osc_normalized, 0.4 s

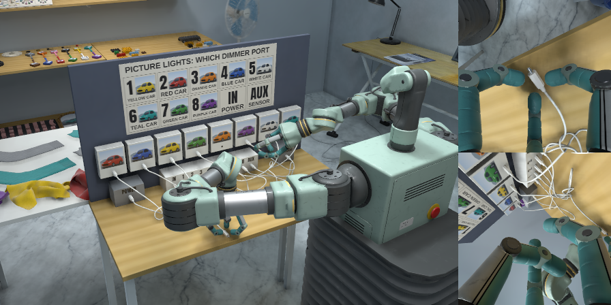R 498 115 200, 48 75 -46, -87 33 -38, 31, tips 0 28 102, 18 11 146, -18 11 147. L 357 330 17, 0 0 -100, 0 100 0, 28, tips 0 22 132, 19 -11 132, -18 -11 132. Base. Camera -650 927 924, 76 -46 -47, -51 -86 0

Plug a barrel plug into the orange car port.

[0.000, 0.000, 0.000, 0.000, 0.000, 0.000, 0.57, 0.000, 0.000, 0.000, 0.000, 0.000, 0.000, 0.000, 0.000, 0.000, 0.004, -0.018, -0.070, 0.000, 0.000, 0.000, 0.60, 0.000, 0.000, 0.000, 0.000, 0.000, 0.000, 0.000, 0.000, 0.000, 0.000, 0.000, 0.000]
